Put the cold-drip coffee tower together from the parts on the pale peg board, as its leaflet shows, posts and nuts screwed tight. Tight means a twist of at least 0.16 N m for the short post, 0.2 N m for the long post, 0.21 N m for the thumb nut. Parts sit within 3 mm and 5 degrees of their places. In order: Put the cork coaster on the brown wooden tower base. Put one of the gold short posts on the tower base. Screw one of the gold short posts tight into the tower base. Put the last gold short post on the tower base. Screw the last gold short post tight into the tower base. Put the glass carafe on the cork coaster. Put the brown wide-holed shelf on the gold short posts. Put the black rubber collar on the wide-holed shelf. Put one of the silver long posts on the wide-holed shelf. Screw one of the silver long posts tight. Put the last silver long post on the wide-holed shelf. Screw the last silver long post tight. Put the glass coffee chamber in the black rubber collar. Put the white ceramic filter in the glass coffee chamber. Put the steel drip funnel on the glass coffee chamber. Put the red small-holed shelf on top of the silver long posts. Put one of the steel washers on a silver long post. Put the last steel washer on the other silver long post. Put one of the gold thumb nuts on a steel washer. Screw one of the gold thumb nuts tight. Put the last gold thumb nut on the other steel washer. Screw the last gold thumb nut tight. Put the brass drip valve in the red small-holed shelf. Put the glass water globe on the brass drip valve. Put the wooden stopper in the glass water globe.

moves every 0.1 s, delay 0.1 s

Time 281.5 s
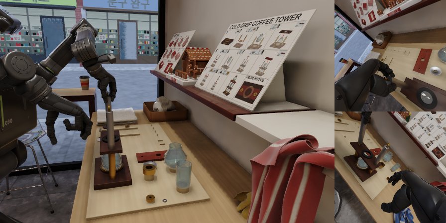C517 R434564398501600500583499556063t515508625i524585626m506586626r490540566l478539559e377521315 L443554478500600501464500407017t515470625i524439625m505437626r490457556l478458551e407486525

L501507501
L500505501
L499503501
L499502501
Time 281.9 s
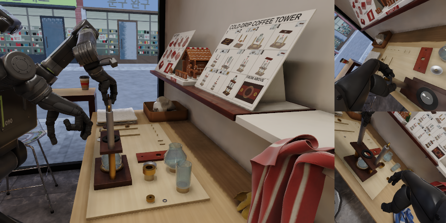C517 R434564398501600500583499556063t515508625i524585626m506586626r490540566l478539559e377521315 L443557478498600501464500407017t515470625i524439625m505437626r490457556l478458551e408487524

Lt500481494i499507498m500509496
hold
hold
L500500502500507500500t500483495i499506498m500509497
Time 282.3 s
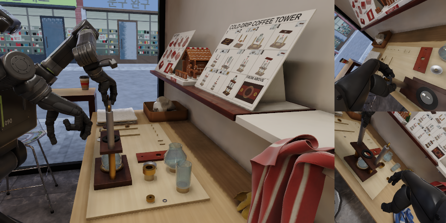C517 R434564398501600500583499556063t515508625i524585626m506586626r490540566l478539559e377521315 L443557478498600501464501407016t515470625i524440625m505437625r490457556l478458551e408487524

L500500502500518500500t500484495m500508497
L500500501500536500500t500485495i499505498
L500500501500552500500t500485496e487511540
L499500501500559500500t500486496i499504499m501507497
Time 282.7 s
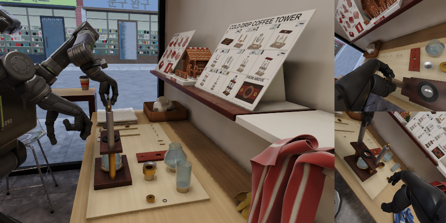C517 R434564398501600500583499556063t515508625i524585626m506586626r490540566l478539559e378521315 L443558478499600502425500434017t515471625i524440625m505438625r490457556l478458551e405489535

L499500501500561500500
L499500501500560500500m500506498e481536556
L499500501499559500500
L499500501499555500500
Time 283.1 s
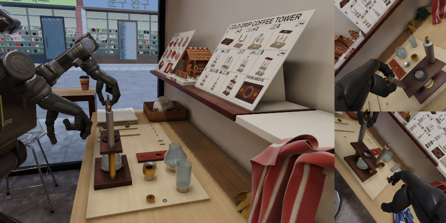C517 R434563398501600500583499556063t515508625i524585626m506586626r490540566l478539559e377521315 L442557478500600503401500515017t515471625i524440625m506437626r490457556l478458551e398503557

L500500501499551499500e485536531
L500500501499549499500
L500500501499548500500e501534514
L500500501499547500500e512537506
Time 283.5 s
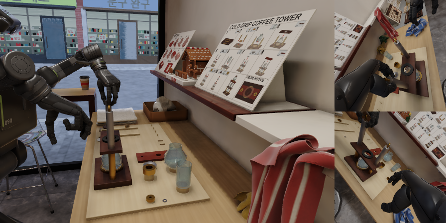C517 R434563398501600500583499556063t515508625i524585626m506586626r490540566l478539559e377521315 L442557478502600502436500577017t515470625i524439625m506437626r490457556l478458551e395518567

L500500502499548500500
L501500502500549500500t499487497
L501500501500553501500
L500500501500557501500
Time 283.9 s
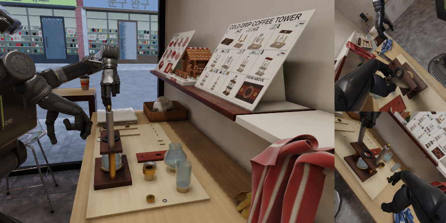C517 R434563398501600500583499556063t515508625i524585626m506586626r490540566l478539559e377521315 L442557478503600500502500600017t516470625i524439626m506437626r490457556l478458551e403527565

L500501501500561501500
L500501501500562501500e539505462
L500500501500554501500
L500500500500538501500
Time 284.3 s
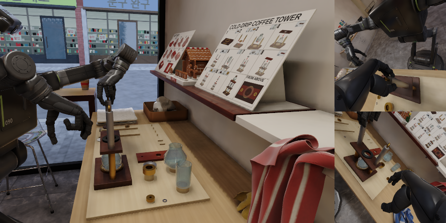C517 R434564398501600500583499556063t515508625i524585626m506586626r490540566l478539559e377521315 L442558479502600498576500565017t515470625i524439626m506437626r490457556l478458551e418530551

L500500500500522501500
L499500501500509500500
hold
L499500500
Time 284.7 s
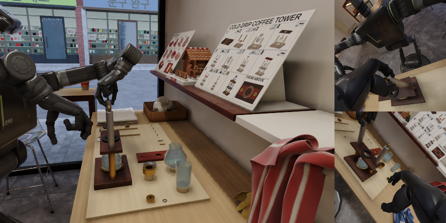C517 R434564398501600500583499556063t515508625i524585626m506586626r490540566l478539559e378521315 L442558479501600497587501549017t515470625i524439626m506437626r490457556l478458551e421530547

hold
L500501500501496501500t499493498i500503499m500504498
L500502499502489501500t500499500i500501500m500501500
L500502498502477501500t500501500i500499500m500499500e489497514
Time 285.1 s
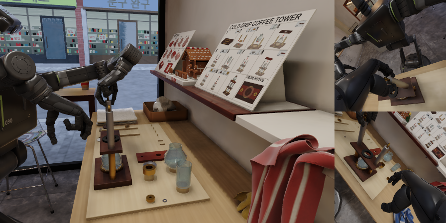C517 R434564398501600500583499556063t515508625i524585626m506586626r490540566l478539559e377521315 L442558479500600499584501555018t515471625i525439626m506436626r490457556l478458551e421531547

L500501498501461500500t500501500i499498500m500498500
L500500500500451500500t500502500i499498500m500498500
L499499501499447500500t500502500i500498500m500497500e466495535
L499498501499446500500t501505500i500494500m500495500r500501502l500501501
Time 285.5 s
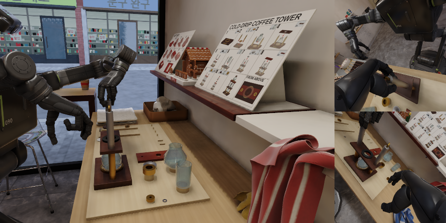C517 R434564398501600500583499556063t515508625i524585626m506586626r490540566l478539559e377521315 L442559478500600500533500594024t515473625i524435626m506434626r490457556l478458551e410529559

L499498500499446499500t500503499i500494499r500502506l501502505
L499498500499447499500i500497499m500498499r500501504l500501503
L499498500500450500500r500502504l501501505e477487513
L499498500500451500500r500501505l501501504
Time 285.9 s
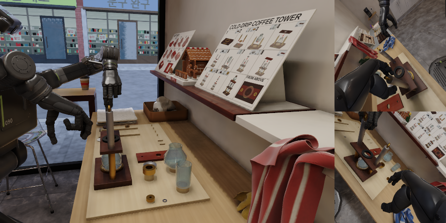C517 R434563398501600500583499556063t515508625i524585626m506586626r490540566l478539559e377521315 L442558479500600500458500591031t515476624i524430625m506430625r490459561l478460555e398525568

L500499499500451500500m501500500
L500499499499451500500l500500502e500476491
L500499500500450499500r500500502l500500501
L500499500500448499500
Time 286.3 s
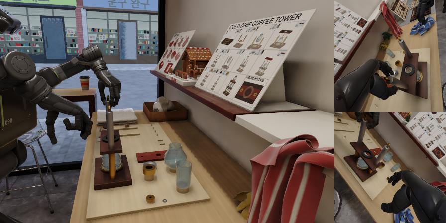C517 R434564398501600500583499556063t515508625i524585626m506586626r490540566l478539559e378521315 L442558479500600500408500540031t515476624i524431625m507430625r490460565l479461559e397515564

L500499500500448500500
L500500500500447501500t500499500i500501500m500502500e522463457
L500500500501446501500t500496500i500504500m500505500
L499499500501446500500e520469449
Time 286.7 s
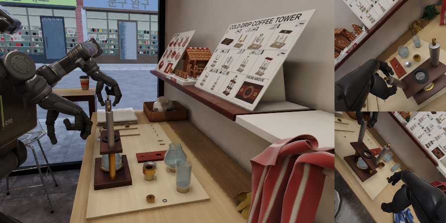C517 R434563398501600500583499556063t515508625i524585626m506586626r490540566l478539559e378521315 L443558479500600500406500465028t515475624i524432625m507432625r490460566l479461559e406501548

L498499501501446500500t500496500i500504500m500505500e510466447
L499499501501447501500t500502500i500504500m500505500e500463448
L499499501501458501500i500504500m500505500
L499499501500473500500t501502500i500504500m500505500e498485474
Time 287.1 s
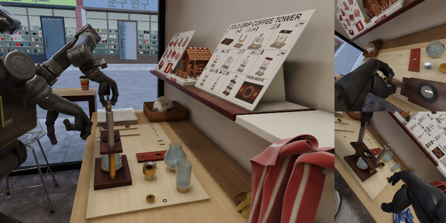C517 R434564398501600500583499556063t515508625i524585626m506586626r490540566l478539559e378521315 L442558479500600501454501411023t514475624i524437625m507438626r490460566l479461559e408489528

L499500501500494501500i500504500m500500499e493487488
L499499501500512501500i500504500m500499499
L499500500500533500500i499504500
L500501500499550500500t500496500i499501500m499503500
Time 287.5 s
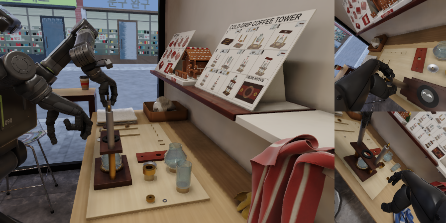C517 R434564398501600500583499556063t515508625i524585626m506586626r490540566l478539559e377521315 L443558479500600501442501419022t515476624i524440626m507437625r490460566l479461559e406487530

L499500501499559500500t501491499i499502499m499505499r500499498l500500498
L499499501500560500500t501488497i499504498m499507498r500500497
L499499500500559500500t500489497i499505498l501500497
L499499500500557500500t499489497i499507498m500507498r500500497e479539550
